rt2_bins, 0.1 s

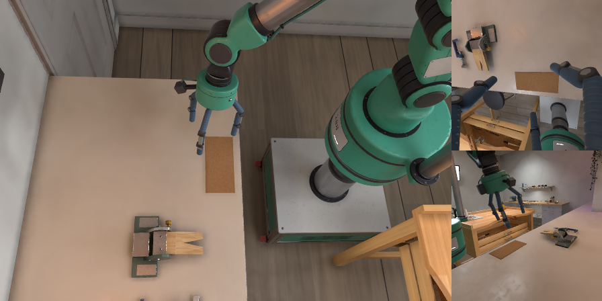R 632 140 165, 7 31 -95, 63 -75 -20, 128. Camera 694 628 1156, -10 -41 -91, -99 3 10

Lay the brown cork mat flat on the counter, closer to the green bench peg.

0 121 133 119 134 125 140 0
